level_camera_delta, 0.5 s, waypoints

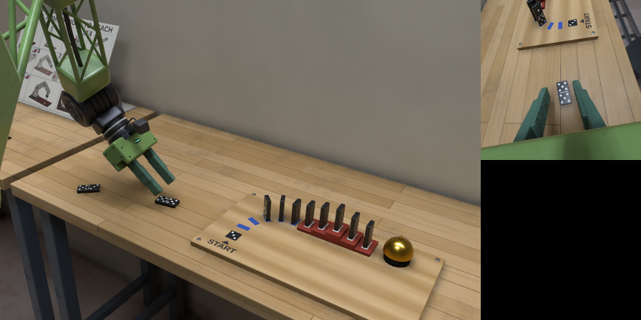R -148 538 903, 65 71 -27, -39 0 -92, 42. Base. Camera 579, 1 46 89, 100 -2 0

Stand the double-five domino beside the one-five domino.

R500531499500500500492 B500500500
